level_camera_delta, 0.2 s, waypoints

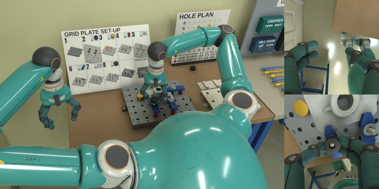R 72 694 783, 1 100 0, 100 -1 -1, 22, tips 0 -20 145, 12 20 146, -12 18 146. L -245 600 560, 0 100 0, 92 0 40, 54, tips 0 36 145, 12 -34 146, -12 -35 146. Base. Camera 787, 2 65 76, 100 -3 0

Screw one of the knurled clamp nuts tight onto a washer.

R501500501500554500485t500527487i500478492m500479491 L500500500500500500501t500501500i500500500m500499500 B500500500
